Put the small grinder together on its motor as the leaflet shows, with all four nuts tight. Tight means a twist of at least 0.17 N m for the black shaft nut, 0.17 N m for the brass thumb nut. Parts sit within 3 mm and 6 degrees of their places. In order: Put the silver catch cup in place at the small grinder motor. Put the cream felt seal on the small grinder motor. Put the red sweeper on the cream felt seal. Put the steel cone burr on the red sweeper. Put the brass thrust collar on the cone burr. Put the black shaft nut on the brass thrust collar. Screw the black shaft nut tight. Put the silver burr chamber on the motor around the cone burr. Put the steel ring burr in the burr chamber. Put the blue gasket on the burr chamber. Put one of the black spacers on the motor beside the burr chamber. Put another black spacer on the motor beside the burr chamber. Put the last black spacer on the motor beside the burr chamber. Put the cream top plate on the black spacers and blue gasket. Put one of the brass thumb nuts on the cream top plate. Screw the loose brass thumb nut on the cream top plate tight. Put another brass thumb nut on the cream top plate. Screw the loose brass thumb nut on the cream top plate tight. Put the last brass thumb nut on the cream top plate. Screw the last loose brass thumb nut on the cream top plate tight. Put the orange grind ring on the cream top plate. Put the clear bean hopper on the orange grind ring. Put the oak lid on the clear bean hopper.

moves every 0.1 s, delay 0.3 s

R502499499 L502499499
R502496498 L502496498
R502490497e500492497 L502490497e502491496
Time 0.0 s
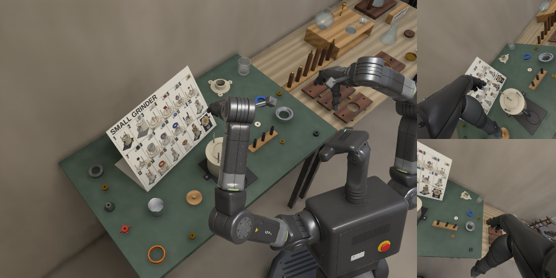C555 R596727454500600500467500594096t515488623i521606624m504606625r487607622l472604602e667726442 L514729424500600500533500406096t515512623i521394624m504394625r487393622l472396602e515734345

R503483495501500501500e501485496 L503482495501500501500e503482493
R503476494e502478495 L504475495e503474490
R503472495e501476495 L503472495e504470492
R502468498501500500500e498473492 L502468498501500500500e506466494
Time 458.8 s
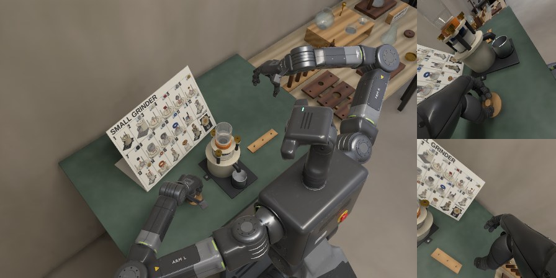C555 R551746479500600500429499570070t515504625i524589626m506589626r490540566l478539559e643717481 L484812403500600500456500410016t515469624i524438625m507438625r490460566l478461560e450752309

Lt500497499i499501499m500501499
Lt501493498i499502499m499503498r500500499l500500499
Lt501487496i499503498m499504497r500500497l501500497
hold
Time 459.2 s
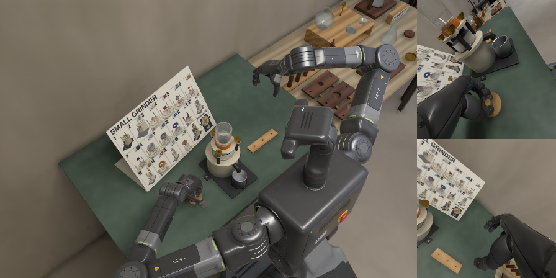C555 R551746479500600500429499570070t515504625i524589626m506589626r490540566l478539559e643717481 L485812404500600500456500410010t515467625i524442626m507441626r490460566l478461560e450752309

Lt501490497i499505498m500505498r500500497
Lt500491497r500500497l501500498
Ll501500498
Lr500500497l500500498
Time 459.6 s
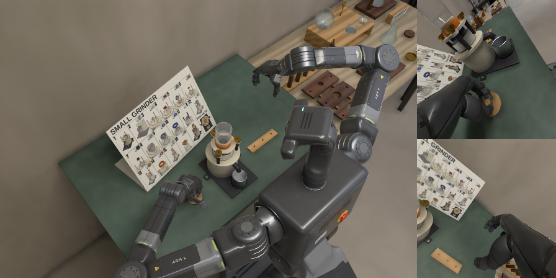C555 R551746479500600500429499570070t515504625i524589626m506589626r490540566l478539559e643717481 L484812403500600500456500410008t515465624i524442625m506442625r490460563l479461557e450752309

L501498500r500500497l500500498
L501489501
L503477504r500499497l500499498
L507462509
L512452515e492485518
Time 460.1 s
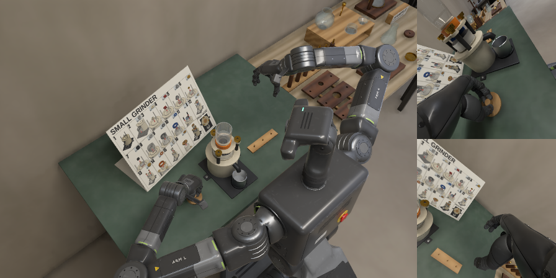C555 R551746479500600500429499570070t515504625i524589626m506589626r490540566l478539559e643717481 L485812403500600500456500410008t515465624i524442625m506442625r490460560l479461554e450752309

Re501497498 L514446518r499499499l500499499e491483526
L515445519
L516444519
L515444519r500498499l500499499
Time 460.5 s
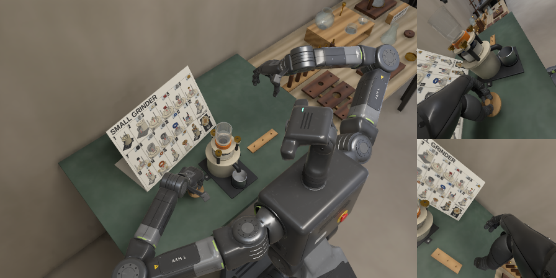C555 R551746479500600500429499570070t515504625i524589626m506589626r490540566l478539559e643717481 L486802406500600501456500410008t515465624i524442625m506442625r490459557l479460552e449749313

L515444519
L515444519
L515445519e501470536
L516444520
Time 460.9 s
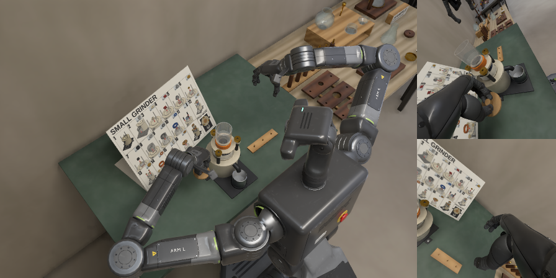C555 R551746479500600500429499570070t515504625i524589626m506589626r490540566l478539559e643716480 L493778414500600500456500410008t515465624i524442625m506442625r490458556l478459551e446742325

L518447522
L522452526
L527464534
L529479538e516478549
